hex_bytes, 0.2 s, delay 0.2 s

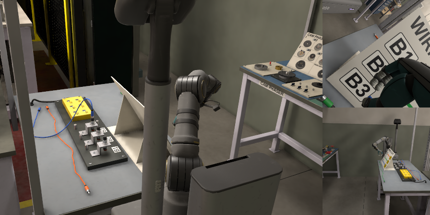R 124 683 1230, -7 99 9, -89 -3 -45, 24, tips 12 21 104, 18 57 105, 3 58 105. Base. Camera 1702, 2 43 90, 100 -5 0

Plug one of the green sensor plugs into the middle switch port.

82B7F28F38158567FFB3D800800800800800800800800800800800800
